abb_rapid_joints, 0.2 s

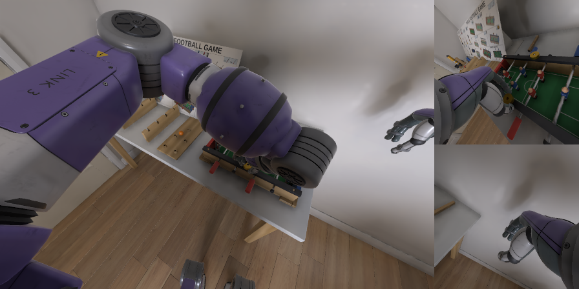R joints 135 78 -107 107 64 -61 53, 541 -394 930, 0 0 -100, 96 -27 0, 34, tips 15 22 124, 23 72 126, 6 72 126, -10 40 66. L joints 126 5 -107 115 69 -106 151, 413 -16 862, 0 0 -100, -75 -66 0, 21, tips 14 -29 124, 24 -66 125, 6 -64 125, -10 -40 66. Torso joints 365. Base. Head 14 52. Camera 178 18 1238, 60 15 -78, 25 -97 0
T_ROB_R: MoveAbsJ [135.2,77.7,-106.7,106.8,63.6,-61.4,52.5], vmax, fine, tool0;
T_ROB_R: g_MoveTo 34.5;
T_ROB_R: Set_thumb [14.7,22.1,124.2];
T_ROB_R: Set_index [23.2,71.7,125.8];
T_ROB_R: Set_middle [6.4,71.6,125.5];
T_ROB_R: Set_ring [-10.1,40.0,66.1];
T_ROB_L: MoveAbsJ [125.6,5.3,-107.4,115.3,69.4,-105.6,151.4], vmax, fine, tool0;
T_ROB_L: g_MoveTo 21.0;
T_ROB_L: Set_thumb [14.4,-29.0,124.3];
T_ROB_L: Set_index [24.1,-66.5,125.4];
T_ROB_L: Set_middle [6.0,-63.5,125.3];
T_ROB_L: Set_ring [-10.3,-40.4,65.7];
Set_torso [365.2];
Set_base [0.0,0.0,0.0];
Set_head [14.2,51.6];

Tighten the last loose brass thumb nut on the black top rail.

T_ROB_R: MoveAbsJ [135.4,77.7,-106.6,106.8,63.7,-61.6,52.4], vmax, fine, tool0;
T_ROB_R: g_MoveTo 34.3;
T_ROB_R: Set_thumb [14.8,23.0,124.2];
T_ROB_R: Set_index [23.1,71.3,125.0];
T_ROB_R: Set_middle [6.4,71.5,124.8];
T_ROB_R: Set_ring [-10.1,40.1,65.6];
T_ROB_L: MoveAbsJ [129.6,10.3,-111.2,123.7,59.7,-95.5,137.0], vmax, fine, tool0;
T_ROB_L: g_MoveTo 2.8;
T_ROB_L: Set_thumb [17.9,-53.0,115.8];
T_ROB_L: Set_index [22.1,-52.5,121.4];
T_ROB_L: Set_middle [6.0,-52.5,120.3];
T_ROB_L: Set_ring [-10.3,-40.4,62.7];
Set_torso [363.7];
Set_base [-0.2,-0.1,0.0];
